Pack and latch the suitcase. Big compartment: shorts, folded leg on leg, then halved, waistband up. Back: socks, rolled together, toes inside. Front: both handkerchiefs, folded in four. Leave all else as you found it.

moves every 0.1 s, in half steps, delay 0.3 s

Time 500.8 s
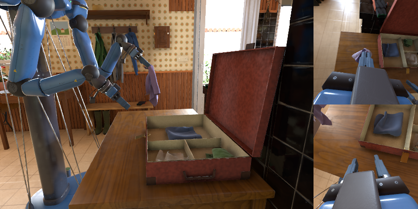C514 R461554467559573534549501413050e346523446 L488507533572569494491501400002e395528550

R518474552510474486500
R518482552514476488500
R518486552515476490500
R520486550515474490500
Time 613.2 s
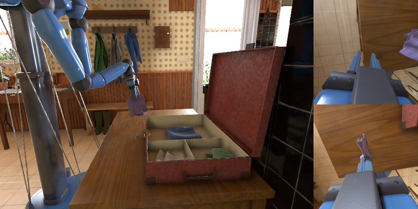C514 R463561532518598501505500400003e403523473 L461564590530594483478490403031e379530556

hold
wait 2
R510488486499500496500
R520476473499500492500
R528468461501500492500
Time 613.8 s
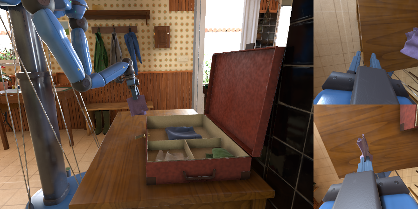C514 R464560532519598501505500400003e403523473 L461564590530594483478490403031e379530556

R535460454500498490500
R539458450500498488500
R539458450500500488500
R538462448498500488500
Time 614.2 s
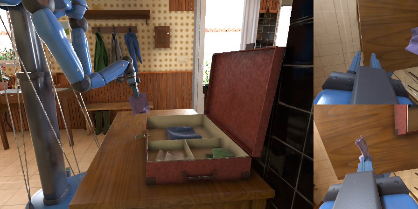C514 R468556527523597501505500400003e403524471 L461564590530594483478490403031e379530556

R538466446498500490500
R533480440499500494500
R530492435
R530498431
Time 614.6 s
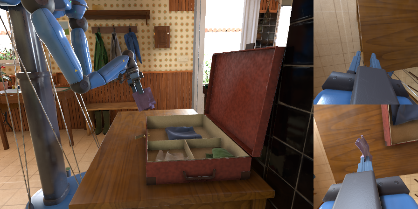C514 R477547516532595502506500400003e404524467 L461564590530594483478490403031e379530556

R528500431
R528500431
R528498433
R528498433
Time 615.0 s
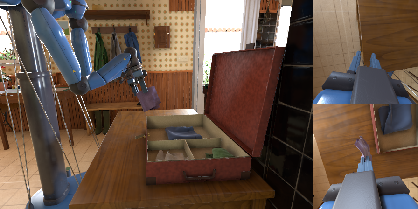C514 R484544501534594502506500400003e405525462 L461564590530594483478490403031e379530556

R530500431
R530500433
R530500433
R526510433501500504500
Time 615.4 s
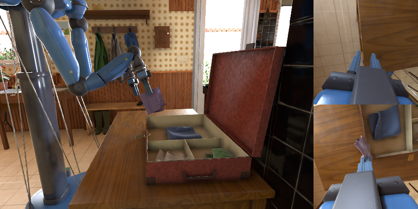C514 R491544486534594502506500400003e406526458 L461564590530594483478490403031e379530556

R521522436499500508500
R519528436498500510500
R519532436498500512500
R519534438500500512500
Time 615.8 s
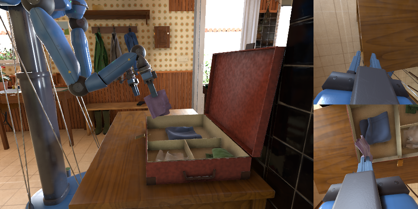C514 R497545472533595502507500400003e409525454 L461564590530594483478490403031e379530556

R517534439500502512500
R517534437498502514500
R515530443498500512500
R509518464
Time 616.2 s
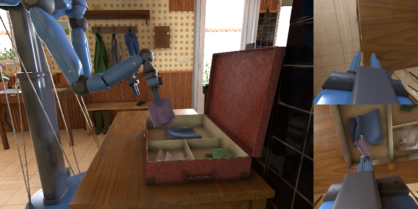C514 R502552458524597502507500400003e413524450 L461564590530594483478490403031e379530556

R502504488500500502500
hold
hold
hold
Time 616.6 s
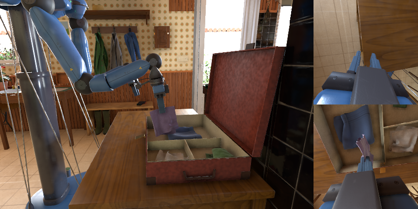C514 R505559446516599501506500400003e419522447 L461564590530594483478490403031e379530556

hold
hold
R502512471499500504500
R505524441500500510500
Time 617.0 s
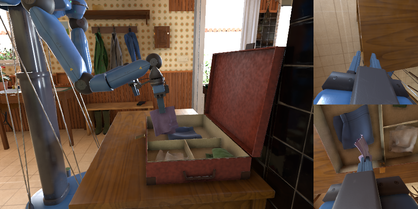C514 R505558446515599501506500400003e419522447 L461564590530594483478490403031e379530556

R505526428502500512500
R505526428502500510500
R503522431501500506500
R501520431505500503500
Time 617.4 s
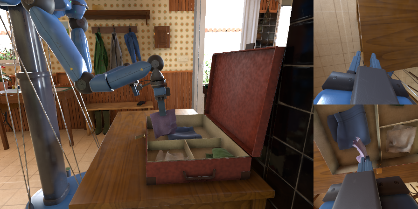C514 R505561440511599501506500400003e421521444 L461564590530594483478490403031e379530556

R501518431507500503500
R500520431506500501500
R500528435506500501500
R499538443506500501500
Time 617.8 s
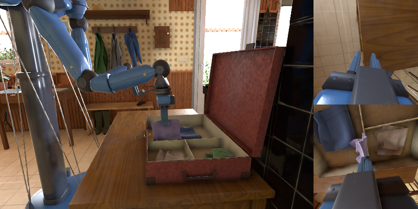C514 R507566424506600503506503400003e425518438 L461564590530594483478490403031e379530556

R502532457506500499500
R501524469
R502518473502500500500
R500518474504502499500
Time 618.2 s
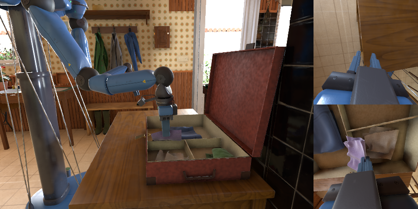C514 R507573410504600509507509401003e428515431 L461564590530594483478490403031e379530556

R500520472504502497500
R502520471502500498500
R502518471502500498500
R500518472504500497500
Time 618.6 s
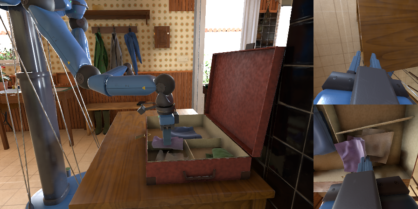C514 R507578404504599512506512401003e430513427 L461564590530594483478490403031e379530556

R500520472
R500522474502500498500
R500522474502500498500
R500522474502500498500
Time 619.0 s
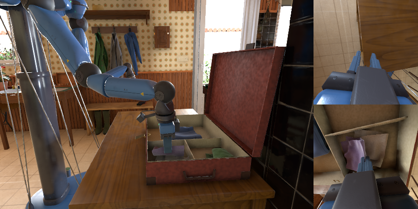C514 R507583397506599514506514401003e432510423 L461564590530594483478490403031e379530556

R500522474501502496500
R500522476
R502512486500500498500
R501502494
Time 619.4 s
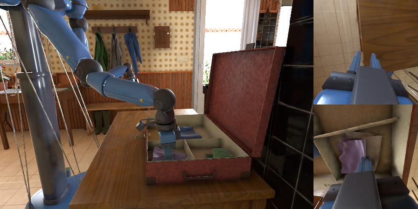C514 R508588392508598516507516401003e435507419 L461564590530594483478490403031e379530556

hold
hold
hold
R499502494494500499519
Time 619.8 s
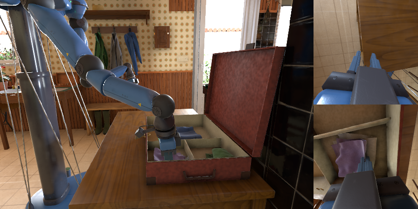C514 R508591388509598516506516401003e437504416 L461564590530594483478490403031e379530556

R500502488490500500500
R500500486488500500500
R500498488490500500500
R497498492
hold
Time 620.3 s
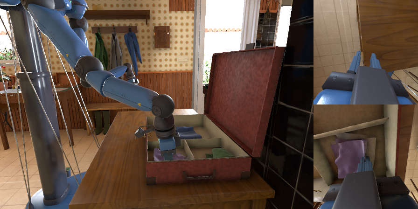C514 R508591387510599512506512401003e436505417 L461564590530594483478490403031e379530556

R500500500
hold
hold
hold
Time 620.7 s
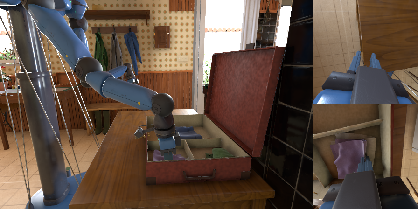C514 R508591385510599508506507400008e435506417 L461564590530594483478490403031e379530556

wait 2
R499484496496500501500
R499466496494500501500
R501454504494500501500
R500448516494500501500
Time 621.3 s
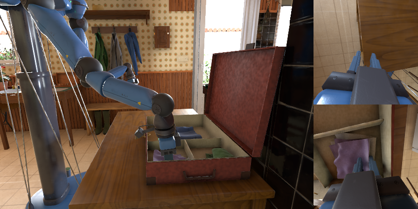C514 R508591385510599508506507400022e435506417 L461564590530594483478490403031e379530556

R502448526494500501500
R503452532494500503500
R502460542
R503468548
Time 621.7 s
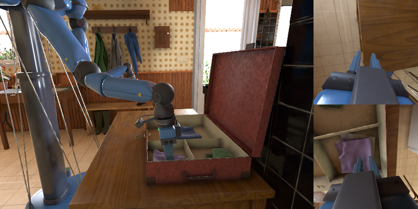C514 R508581386510599503506503400022e432510421 L461564590530594483478490403031e379530556

R502480542
R503486530
R500492516
hold
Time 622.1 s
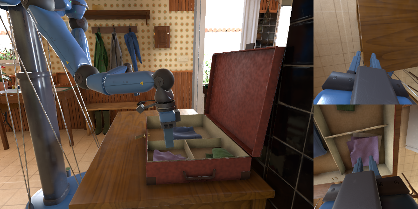C514 R508572395508600501506500400022e430513426 L461564590530594483478490403031e379530556

hold
R503478504499500494540
R505454509500500488540
R506436513502500484540
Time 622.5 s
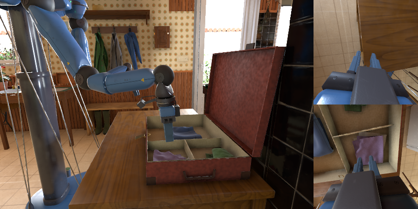C514 R509570399508600501506500400022e429514428 L461564590530594483478490403031e379530556

R510424515501500480540
R517420520501500478540
R522420523502500473534
R529422518502500473500
